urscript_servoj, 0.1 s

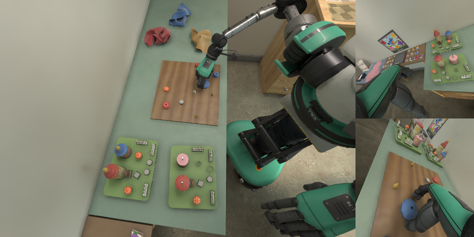R joints 107 125 -114 126 99 -44 -40, 326 -417 35, 1 0 -100, 85 52 1, 63, tips 15 8 124, 24 86 126, 6 86 126, -10 40 66, -21 39 60. L joints 100 47 -45 123 75 -115 62, 438 153 361, 0 0 -100, -100 0 0, 96, tips 15 12 123, 21 -106 124, 4 -106 125, -13 -107 122, -28 -104 102. Torso joints 186. Base. Camera 655 30 797, -12 -37 -92, -92 39 -3
servoj([1.8625, 2.1790, -1.9841, 2.2037, 1.7351, -0.7749, -0.6965]) # right
rq_move(87) # right
set_thumb([0.015, 0.008, 0.124]) # right
set_index([0.024, 0.086, 0.126]) # right
set_middle([0.006, 0.086, 0.126]) # right
set_ring([-0.010, 0.040, 0.066]) # right
set_little([-0.021, 0.039, 0.060]) # right
servoj([1.7402, 0.8227, -0.7885, 2.1471, 1.3107, -2.0052, 1.0891]) # left
rq_move(0) # left
set_thumb([0.015, 0.012, 0.123]) # left
set_index([0.021, -0.106, 0.124]) # left
set_middle([0.004, -0.106, 0.125]) # left
set_ring([-0.013, -0.107, 0.122]) # left
set_little([-0.028, -0.104, 0.102]) # left
set_torso([0.186])
set_base([0.000, 0.000, 0.0000])

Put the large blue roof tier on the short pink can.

servoj([1.8961, 2.1720, -2.0445, 2.1849, 1.7136, -0.7601, -0.7103]) # right
rq_move(96) # right
set_thumb([0.015, 0.011, 0.124]) # right
set_index([0.024, 0.085, 0.126]) # right
set_middle([0.006, 0.083, 0.126]) # right
servoj([1.7353, 0.8255, -0.7898, 2.1497, 1.3091, -2.0018, 1.0892]) # left
set_torso([0.187])
